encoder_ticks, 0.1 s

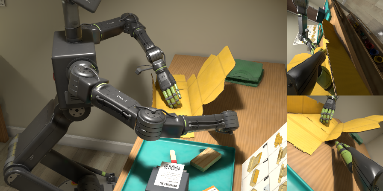R joints 75 52 -85 63 132 -66 -82, 545 -282 825, 4 18 -98, 20 96 18, 29, tips 55 104 75, 27 143 97, 4 153 102, -18 145 97, -40 124 84. L joints 89 40 -105 116 66 -33 -18, 440 22 841, 45 -5 -89, 11 99 0, 96, tips 15 36 106, 21 -130 108, 4 -130 108, -13 -130 105, -30 -124 85. Torso joints 346. Base. Camera 67 -1422 1732, 14 85 -50, 98 -17 -2
2904,2639,1081,2769,3555,1296,1121,29,55,104,75,27,143,97,4,153,102,-18,145,97,-40,124,84,3062,2502,848,3372,2803,1675,1840,96,15,36,106,21,-130,108,4,-130,108,-13,-130,105,-30,-124,85,346,0,0,2048

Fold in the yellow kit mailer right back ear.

2894,2688,1085,2833,3550,1294,1125,30,55,104,75,27,143,97,4,153,102,-18,145,98,-40,125,84,3061,2490,844,3366,2784,1651,1857,96,15,36,106,24,-118,115,5,-130,108,-13,-130,105,-30,-125,83,346,0,0,2048
